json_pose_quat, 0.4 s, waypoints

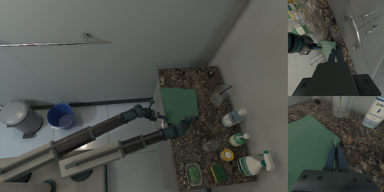R 298 -923 890, 45 -67 -59, -83 -56 0, 8. L 313 -729 888, -6 -80 -60, 33 55 -77, 6. Camera -75 -442 2075, 43 -12 -90, -12 -99 7
{"right": {"position": [0.298, -0.923, 0.890], "rotation": [0.211, 0.786, -0.421, 0.400], "gripper": 0.008}, "left": {"position": [0.313, -0.729, 0.888], "rotation": [0.050, 0.162, 0.879, -0.446], "gripper": 0.006}}

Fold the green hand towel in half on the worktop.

{"right": {"position": [0.299, -0.924, 0.892], "rotation": [0.214, 0.786, -0.415, 0.405], "gripper": 0.004}, "left": {"position": [0.315, -0.730, 0.892], "rotation": [0.035, 0.131, 0.879, -0.458], "gripper": 0.007}}
